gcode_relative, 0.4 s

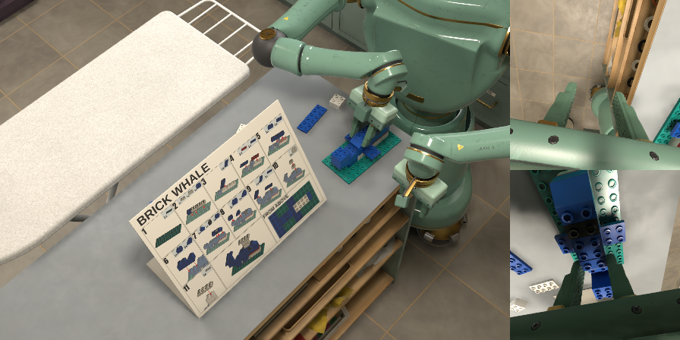R 444 -28 915, 30 -10 -95, 28 96 -2, 30. L 553 166 915, -1 1 -100, -29 -96 0, 48. Base. Camera 1298 337 2179, -42 -36 -83, -54 84 -8

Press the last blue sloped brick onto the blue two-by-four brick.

T1 G91 G1 X-0.1 Y0.1 Z-5.7 A0.0 B0.0 C0.0 S0.0
